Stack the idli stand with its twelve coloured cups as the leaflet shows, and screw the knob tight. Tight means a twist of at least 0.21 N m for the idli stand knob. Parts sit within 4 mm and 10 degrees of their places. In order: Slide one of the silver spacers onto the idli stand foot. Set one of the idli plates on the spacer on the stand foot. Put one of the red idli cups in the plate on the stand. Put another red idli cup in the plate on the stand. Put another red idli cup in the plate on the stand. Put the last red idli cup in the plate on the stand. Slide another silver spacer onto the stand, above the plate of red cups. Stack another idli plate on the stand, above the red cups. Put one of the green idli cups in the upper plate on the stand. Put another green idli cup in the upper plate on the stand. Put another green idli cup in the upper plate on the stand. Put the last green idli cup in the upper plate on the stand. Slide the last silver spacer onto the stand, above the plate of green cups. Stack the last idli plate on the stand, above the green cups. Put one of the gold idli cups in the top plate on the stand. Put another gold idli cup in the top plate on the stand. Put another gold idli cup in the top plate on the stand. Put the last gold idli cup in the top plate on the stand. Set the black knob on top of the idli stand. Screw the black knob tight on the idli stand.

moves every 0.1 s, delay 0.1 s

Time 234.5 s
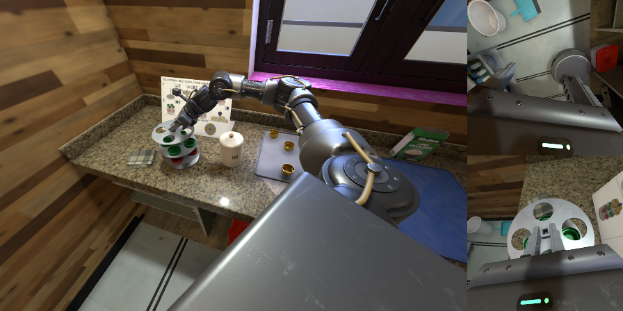C547 R433603388423564505507500600018e548559375 L370592205500600500572500569110e385498149 E457547

R500501500
hold
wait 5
R500498499
hold
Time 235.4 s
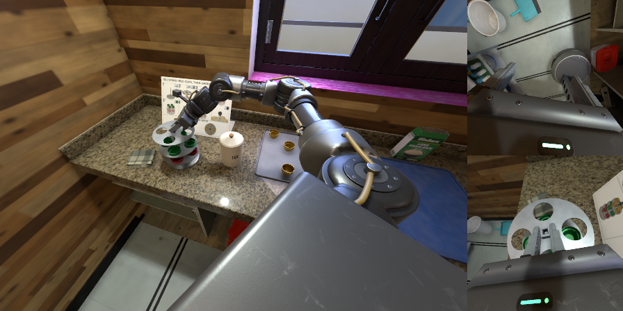C547 R433604388423564505507500600018e548560374 L370592205500600500572500569110e385498149 E457547

hold
hold
R500503500
R500507499
R500511499
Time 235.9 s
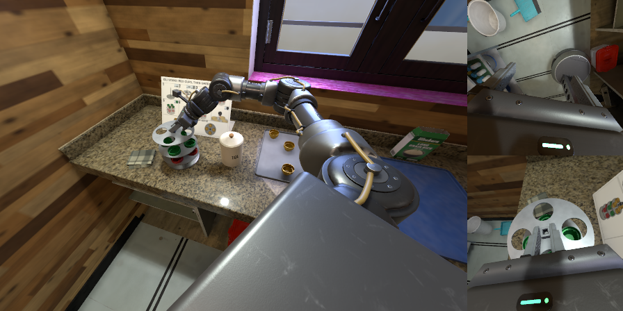C547 R433604388423564505507500600018e548560375 L370592205500600500572500569110e385498149 E457547

R500513499
R500513499
R499511499
hold
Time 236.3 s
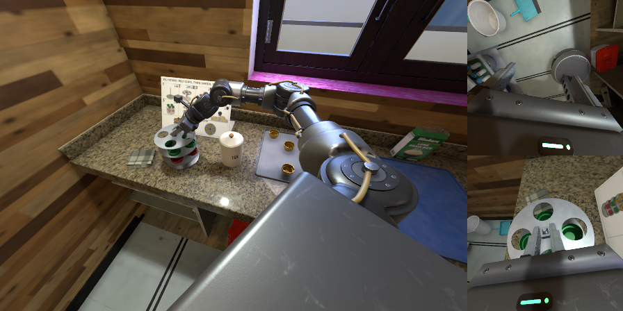C547 R433609388423564505507500600018e548562374 L370592205500600500572500569110e385498149 E457547

hold
hold
R499503499500499499517
hold
hold
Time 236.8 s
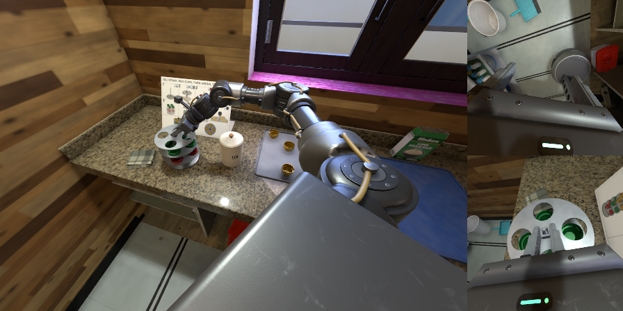C547 R433609388423564505507500600018e547563374 L370592205500600500572500569110e385498149 E457547

hold
hold
R501500499
hold
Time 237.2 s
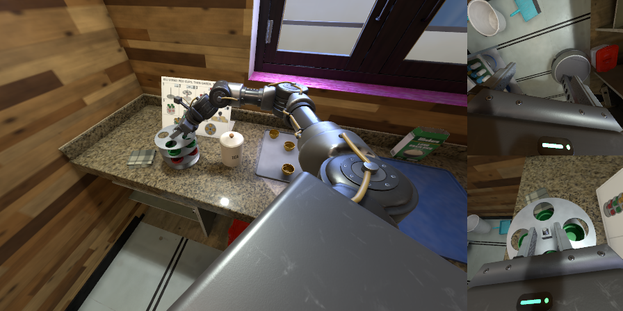C547 R433610388423564505506500600035e547563374 L370592205500600500572500569110e385498149 E457547

hold
hold
R510491500500500500528
R522482499500501500500
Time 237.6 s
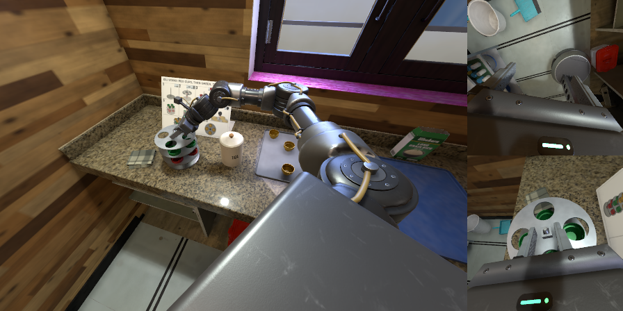C547 R433610387423564505506500600035e547563374 L370592205500600500572500569110e385498149 E457547

R534477502500503500500
R542477505500505499500
R549481511499507498500
R553485515499509498500
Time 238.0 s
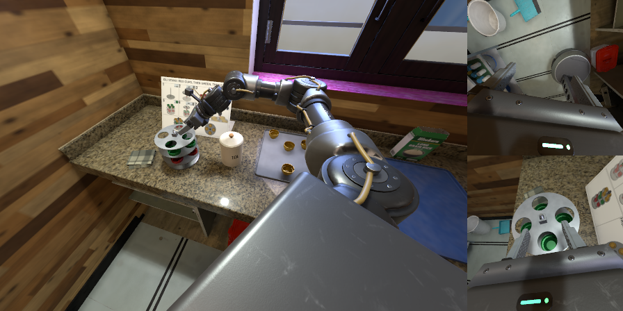C547 R447601389424565509511500599063e559559374 L370592205500600500572500569110e385498149 E457547

R555490519499510498500
R556492522499510497500
R555495524499511497500
R554497525500512497500
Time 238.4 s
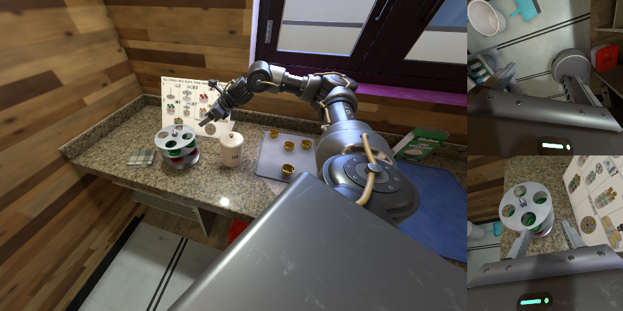C547 R470597397428567518525501597063e577555369 L370592205500600500572500569110e385498149 E457547

R554500525499513498500
R554501525499514498500
R555502526499515498500
R556504527499516497500
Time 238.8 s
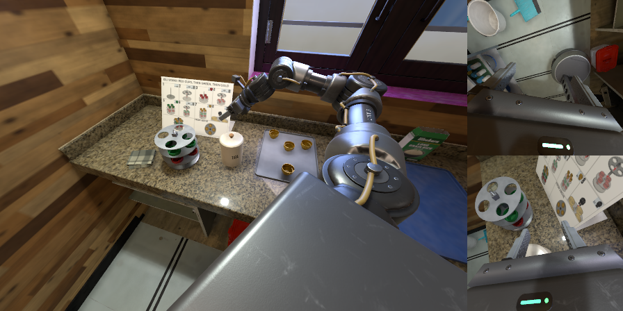C547 R492597408435570531543500590063e592553363 L370592205500600500572500569110e385498149 E457547

R554509525498515497500
R551515522498513497500
R551522520498512496500
R550526518497510496500
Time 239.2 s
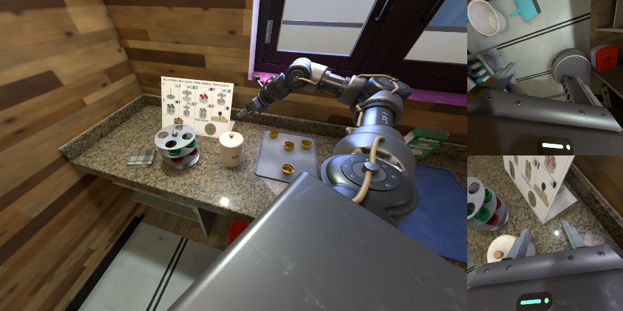C547 R514601418445573541561501579063e603552356 L370592205500600500572500569110e385498149 E457547

R550529516497509496500
R549530514497508496500
R548533513497507496500
R547534512497507497500
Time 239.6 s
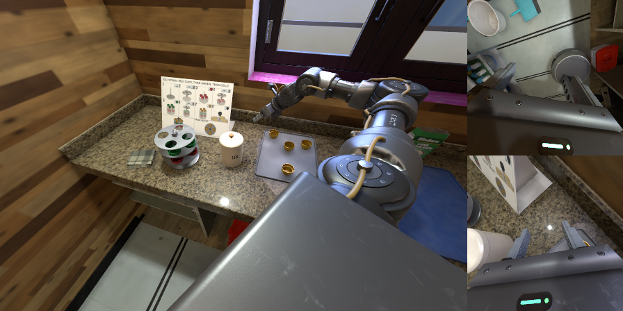C547 R535613425455578544570500571063e609552351 L370592205500600500572500569110e385498149 E457547

R545535510497507497500
R542534508497506497500
R534529505498505498500
R525523503499504499500
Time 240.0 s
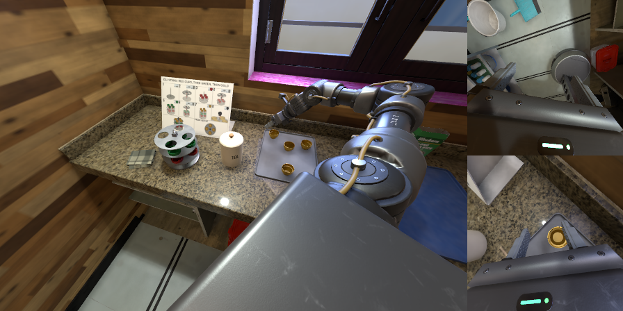C547 R553628429462581544576500565063e611552349 L370592205500600500572500569110e385498149 E457547

R513512501
hold
hold
hold
hold
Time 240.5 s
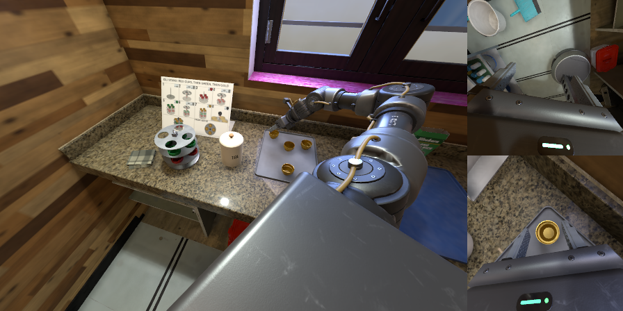C547 R557632429464582545578500563063e612553348 L370592205500600500572500569110e385498149 E457547

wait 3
R500504501
R500509501
R501515500
R500518499
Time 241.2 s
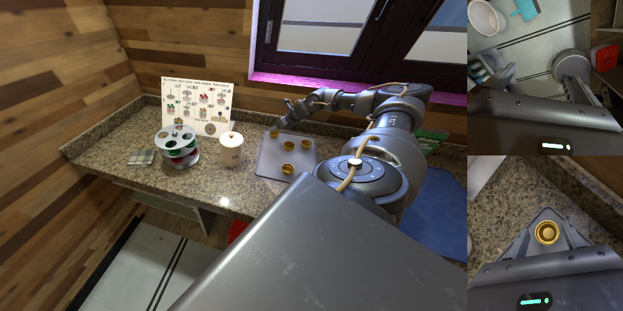C547 R557634430464582545578500563063e612553348 L370592205500600500572500569110e385498149 E457547

R500516499
R500512499
hold
R500502500
